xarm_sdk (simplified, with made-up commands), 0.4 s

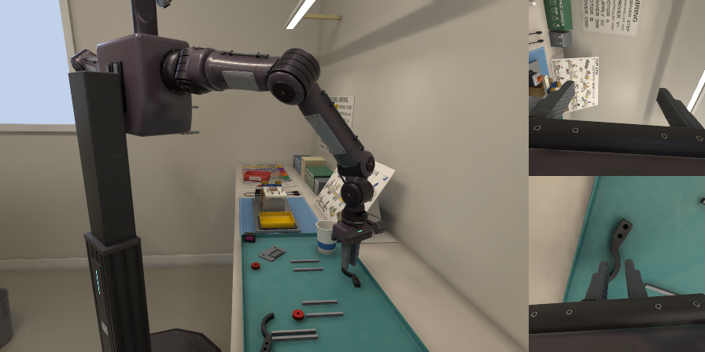R 292 -607 906, -1 1 -100, -96 27 1, 21. L 430 302 1241, 71 -71 0, 0 0 100, 110. Base. Camera -413 -919 1349, 72 65 -26, 67 -74 2
right.set_servo_cartesian([292.3, -607.0, 905.6, 179.5, 0.4, -105.7])
right.set_gripper_position(163)
left.set_servo_cartesian([430.4, 302.3, 1241.5, 90.0, 0.2, 44.9])
left.set_gripper_position(850)
base.move(0.0, 0.0, 0.0)

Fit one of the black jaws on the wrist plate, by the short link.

right.set_servo_cartesian([291.6, -605.9, 901.9, 179.7, 0.3, -105.7])
left.set_servo_cartesian([428.9, 303.0, 1241.1, 89.9, 0.2, 44.9])
base.move(0.0, 0.1, 0.0)
